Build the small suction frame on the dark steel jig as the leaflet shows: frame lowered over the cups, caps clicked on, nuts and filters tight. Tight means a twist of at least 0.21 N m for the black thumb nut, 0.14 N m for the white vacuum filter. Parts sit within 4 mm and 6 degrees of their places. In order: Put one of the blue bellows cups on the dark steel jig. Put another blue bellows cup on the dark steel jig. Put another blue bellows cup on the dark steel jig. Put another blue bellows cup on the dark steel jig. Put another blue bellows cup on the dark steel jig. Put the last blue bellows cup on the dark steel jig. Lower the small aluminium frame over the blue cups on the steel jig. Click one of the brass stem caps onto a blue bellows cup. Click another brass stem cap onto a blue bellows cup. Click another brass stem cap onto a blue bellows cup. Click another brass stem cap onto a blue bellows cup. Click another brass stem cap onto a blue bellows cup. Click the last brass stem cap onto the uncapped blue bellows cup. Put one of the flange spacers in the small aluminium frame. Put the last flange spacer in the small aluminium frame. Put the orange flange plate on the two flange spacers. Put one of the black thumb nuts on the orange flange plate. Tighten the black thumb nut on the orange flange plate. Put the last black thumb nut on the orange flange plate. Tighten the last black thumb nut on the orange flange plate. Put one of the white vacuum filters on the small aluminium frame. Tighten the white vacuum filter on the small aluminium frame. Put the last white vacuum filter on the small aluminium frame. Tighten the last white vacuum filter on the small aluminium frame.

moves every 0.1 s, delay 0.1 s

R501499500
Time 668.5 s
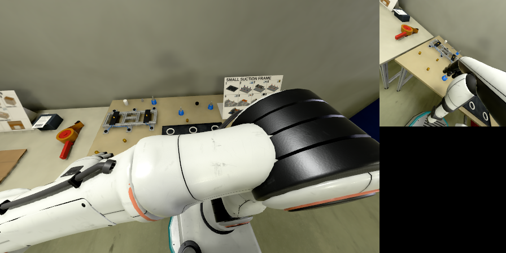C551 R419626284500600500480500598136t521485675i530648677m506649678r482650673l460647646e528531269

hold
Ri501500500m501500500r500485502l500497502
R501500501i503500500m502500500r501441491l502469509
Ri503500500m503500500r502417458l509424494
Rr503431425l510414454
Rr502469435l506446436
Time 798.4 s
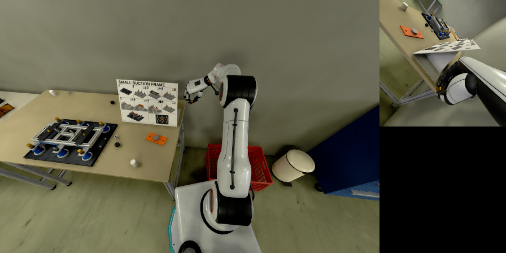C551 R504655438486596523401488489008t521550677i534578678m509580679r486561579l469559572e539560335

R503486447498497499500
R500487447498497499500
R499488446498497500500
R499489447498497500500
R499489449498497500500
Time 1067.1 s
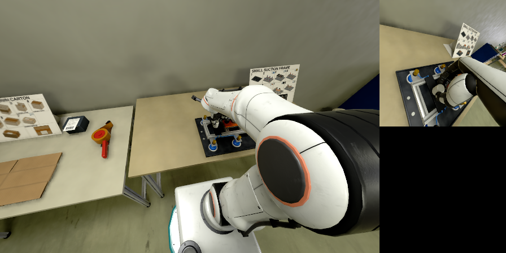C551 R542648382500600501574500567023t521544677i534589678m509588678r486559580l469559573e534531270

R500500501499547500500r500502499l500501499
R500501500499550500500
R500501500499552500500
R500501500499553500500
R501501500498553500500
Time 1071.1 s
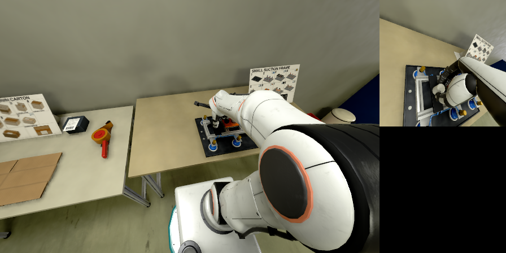C551 R542648382500600500542500591027t522543677i534591679m509591678r486557594l470556584e534531261

Rt500504499i499496499m500497499r500500499
Rt500508497i499492498m500494498r500501496l500500497
Rt501513495i499490497m499492497r500500496l501500496
Rt501513496r500500496
R499500499500507500500t501514497r500500496l501501496
R499499499500519500500m500494498r500500496
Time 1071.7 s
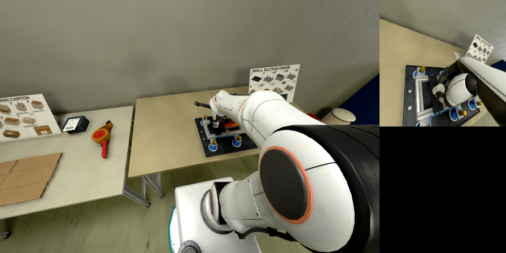C551 R542648382500600500542500591023t522545676i534589678m508589677r486557590l470556581e534531261

R500499500500526500500i498491498r500501496l500501497
R500500501500530500500t502513496r499501496l500501497
R500500500499536500500
R500500500499543500500r499501496l500501497
R500500500499548499500
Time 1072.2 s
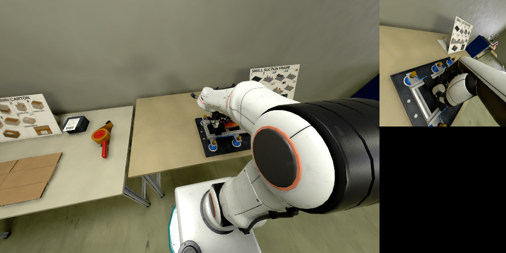C551 R542648382499600501585500552023t521545677i534589679m509589678r486558583l470558576e533531275

R500500500499551500500m500495498r500501497l500501497
R500500501499553500500r500502498
R501500501498553500500
R501500501498552501500
R502500501499553501500r500502499
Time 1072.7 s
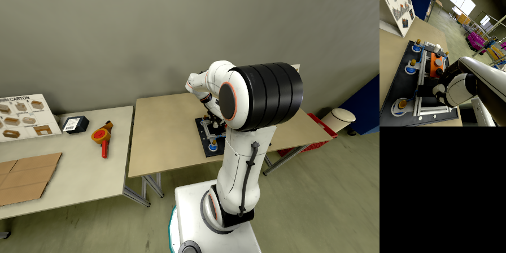C551 R542648382501600501595500468023t521544677i534588678m509589677r486560580l469559572e528535298

R502500500499553501500
R501500499499552501500
R501500499500552501500
R501500499500553501500
R501500498500552502500
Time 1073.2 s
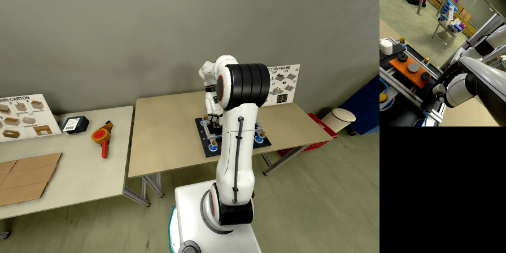C551 R542648383502600501524500403023t520544677i534588678m509588677r486561579l469559572e532545318

R502500498500552502500
R501500498501541502500
R501500498501525502500t503513497i499493498m500496499
R501499499501513501500t502506499i499497499m500498500
R501499499501506501500t501500500i500501500m500501500
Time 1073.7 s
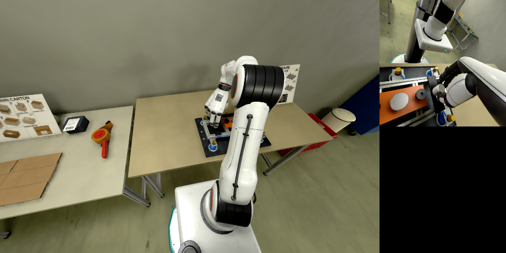C551 R542648383501600499445500416023t520544677i534588678m509589677r486561579l469559572e541546319

R500499499501487501500t500499500i500501500
R500500499500464501500t500498500i500501500m500502500
R499500499500451500500t500498500i500502500m500502500
R499500499500448499500t500496500i500504500m500504500
R499499499500447499500t501495500i500507500m500506500r500498506l501498505
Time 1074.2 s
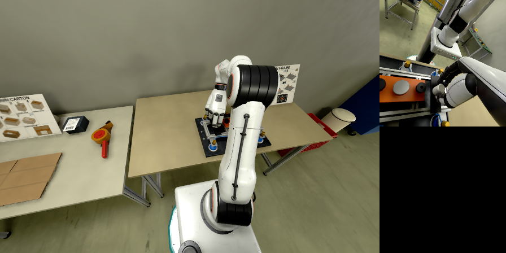C551 R542648383499600500484500401028t520541677i534591679m508591678r486561579l469559572e537546320

R499499499500447499500i500505500r500498505l500498505
R499499499500447499500m500502500r500497509l501497508
R499499499500448498500r500499506l500499505
R500498499500448498500i500499500r499500505l500500504
R500498498500447499500r500500503l501500502
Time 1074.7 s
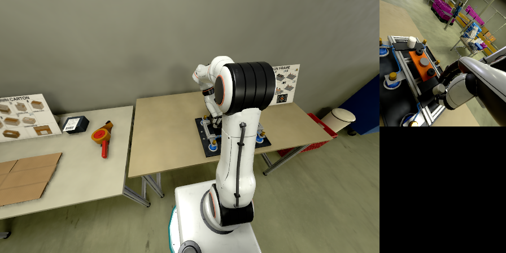C551 R542649383499600500581501441039t521537677i534597679m508596678r486558589l469556581e528538304

R500498498500447499500r500500503l501500502
R500498498501448499500l501500502
R500498498501449500500r500499502l500500502
R500499498501449500500
R500499498501453500500r500499501
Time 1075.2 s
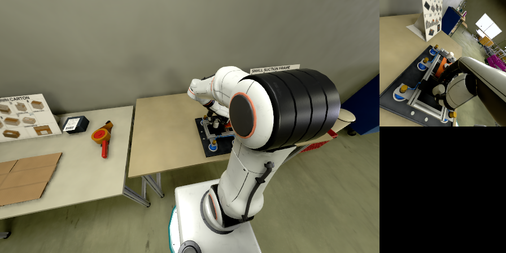C551 R542648382500600499593500536038t521537677i534596679m508596678r486558593l469556584e533531277

R500499498501458501500
R500499498501463501500
R501498499502471500500
R501498499502481501500t500502500i500496500m500499501
R501498500501489501500t500506500i500493500m500496501
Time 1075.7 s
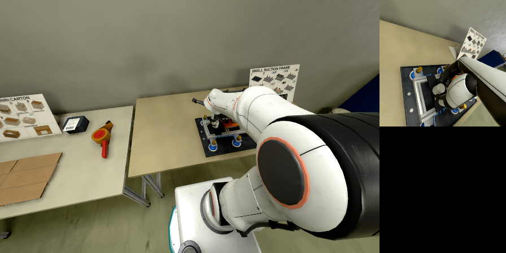C551 R542648382501600499552501586038t521537677i534596679m508596678r486557593l469556584e534531263

R501499500501495500500i500493500m500495500
R501499500501498500500t500505500i500493500m500494500
Rt500505500i499498500m501494500
Rt500501500i499499499m501494500
Rt500502499i499495498m500498499
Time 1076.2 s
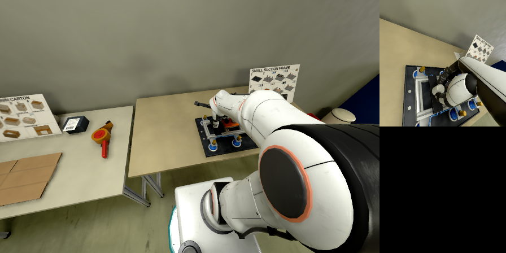C551 R542648382500600500542500591025t521543677i534589679m509589679r486557593l469556584e534531261

Rt501507498i499492498m499497498r500500499l501500499
Rt501512497i499490498m499495497r500500496l501501496
Rt501515496i499489497m500493497
R500500499500509501500r500500496l501501496
R499500499500521501500i498490497r500500496l501501497
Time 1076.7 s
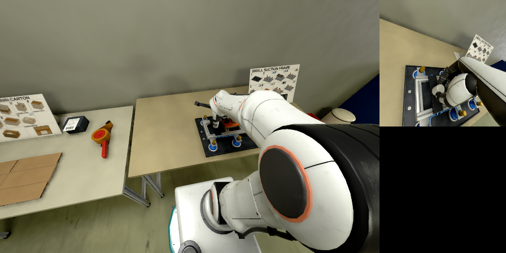C551 R542648382499600500547500588023t521544676i535588679m509588678r486557589l470557580e534531262

R499500500500527500500r500500496l501501497
R499500500500529499500t503514496r500501496l500501497
R499500500499536499500r500501496l500500497
R499500500499544500500r500501496l500500497
R499500501499548500500r499501496l500501497
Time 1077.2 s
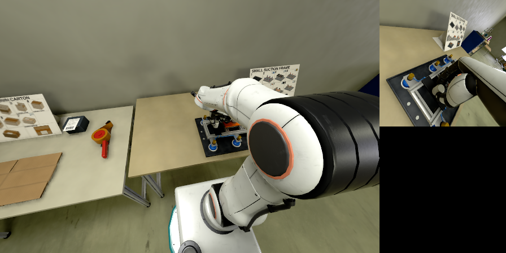C551 R542648382500600501586500550023t520544676i534588679m509588678r486558584l470558576e534531271

R500500501499551500500
R500500501499552500500r499502498l500501498
R500500501498553501500
R500500501498553501500
R501500501499552501500t504515496r500502499
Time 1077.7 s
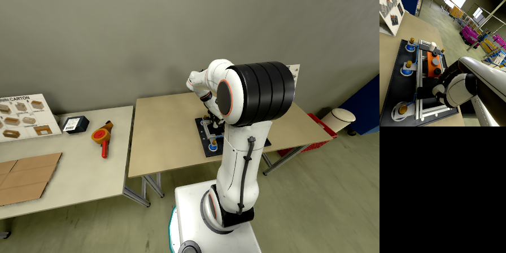C551 R542648382500600501585500448023t520544676i534587679m509588678r486560580l469559572e528538304

R501500501499553501500
R501500501499553501500
R501500501500553501500
R502500500500552501500
R502500500501552501500
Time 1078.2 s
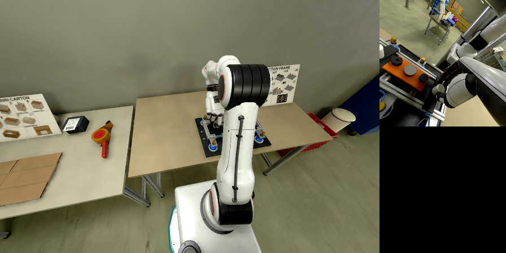C551 R542648383502600500502500400022t520544676i534587679m509588678r486561579l469559572e535546320

R502500500501551501500
R502500500501539502500
R501500499501523502500t504512497i498492498m500495498
R501499499501512501500t501505499i499496499m500498499
R501499499501505501500t499500500i500501500m500501500
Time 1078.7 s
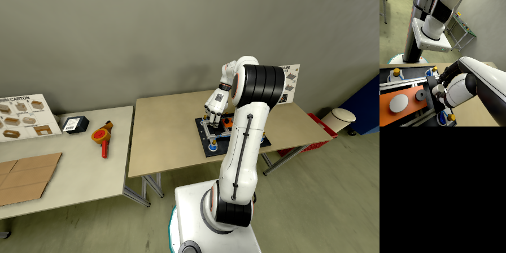C551 R542648383501600499445500417023t521544676i534588679m509588677r486561579l469559572e541546319

R501499499501485501500t500499500i500501500m500501500
R500499499501462501500t500498500i500502500m500502500
R499500499501450500500t501498500i500502500m500502500
R499500499500448499500t500496500i500504500m500504500r500500501l500500501
R499499499499447498500t501495500i499507499m500506500r500499502l500499502
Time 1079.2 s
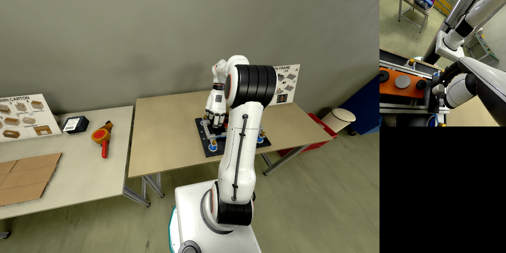C551 R542648383499600501506501400030t520540677i535592679m509591678r486561579l469559572e535545319

R499499499500447498500t501497500i499505499r500497509l501497507
R499500499500448499500r500498506l501498505
R499499499500448499500r500496506l501498507
R500499499500447499500r500497505l501499506
R500498498500448499500
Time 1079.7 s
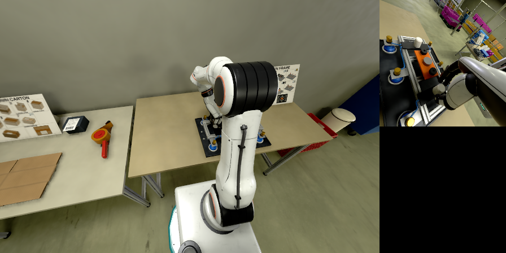C551 R542649382499600500587501452038t521537677i534596678m509596678r486556589l470556582e528537303

R500498498501447499500r500500503
R500498498501448499500r500501502l500500501
R499499497501449500500
R500499498501450500500r500501502
R500499498501454500500
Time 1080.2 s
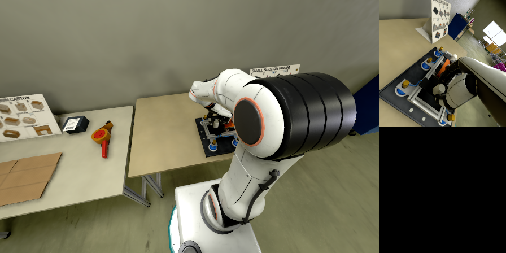C551 R542649382500600499588501547037t521537677i534597678m509595677r486556593l470556584e533531276

R500499498501459500500
R500499498502464501500
R501498499502472501500
R502498500502482501500t500502500i500498500m500498500
R501498500501490501500t500505500i500495500m500495500
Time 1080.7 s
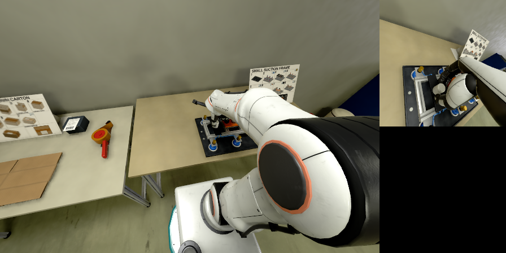C551 R542649382500600499546501589037t521537677i534596678m509596678r486557594l470556584e534531262

R501498500501495500500
R500498500501498500500t500504500i500495500m500495500
Rt500504500i500495500m500495500
Ri500495500m501500500
Rt500501500i500501500m500501500
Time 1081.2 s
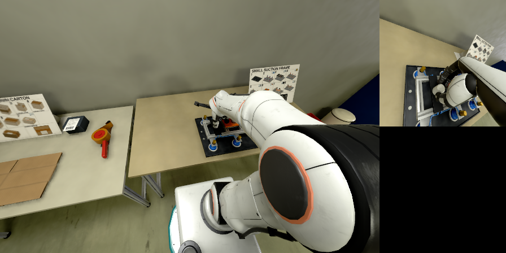C551 R542648382500600500542500591026t521543677i534590678m509591678r486557594l470556584e534531261

R500500499t500504499i499498499m500497499r500500499
Rt501508498i499495499m499493498r500500496l501501496
R500500499500501500500t501508498i499494499
R500500499500511500500t501509498i499494499r500500496l501501496
R500500499500522500500t501510497i499494498m500493498r500500496l501501497
R500500500500527500500t501511497i499493498m500493497r500500496l501501497
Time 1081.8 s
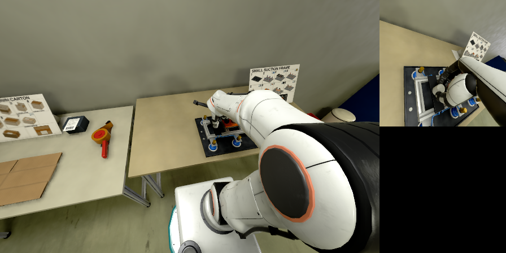C551 R542648382500600500552500585024t522545676i534590679m509590678r486557589l470557580e534531261

R500500500499531500500t501512497i499492498m500492497r500501496l500501497
R500500500499539500500r500501496l500500497
R500501500499547500500r499501496l500501497
R500501500499550500500r499501496l500501497
R500501500499552500500
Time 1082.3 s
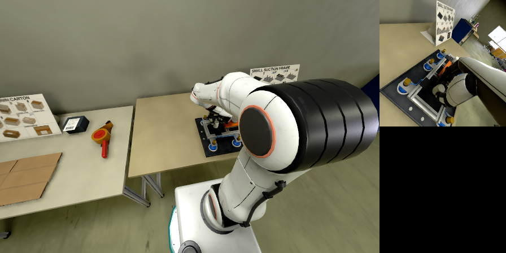C551 R542648382499600502598500519023t522544677i534589678m509589678r486558582l470559574e531532283

R500501500498552500500m500494498r500502498l500501498
R500501500498552500500
R500501499498553501500
R501500499499552501500r499502499
R501500499499552501500
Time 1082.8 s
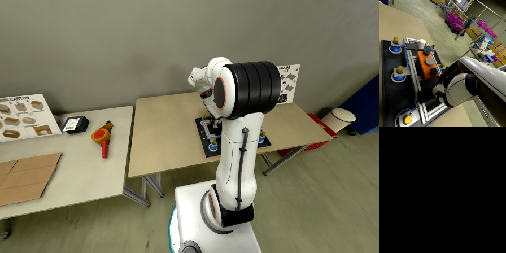C551 R542648382501600501569500427023t522544677i534589678m509589678r486560580l469560573e528540309

R501500499499552502500
R501501499500553502500
R501501499500552502500
R501500499500552502500
R501500498500549502500
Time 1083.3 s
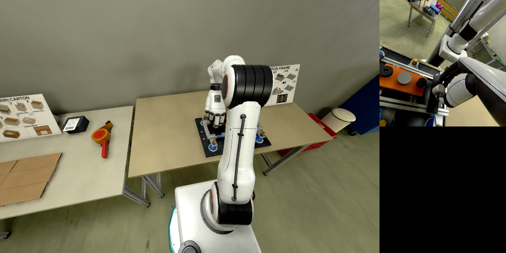C551 R542648383502600499476500403023t522544677i534588678m509589678r485561580l469560572e537547320

R501500498501534502500
R500500498501519501500t500510498i499496499m500496499
R500500498501510501500t501503500i500499500m500499500
R500500499501500501500t501500500i500501500m500501500
R500500499501478501500t501499500i500502500m500502500
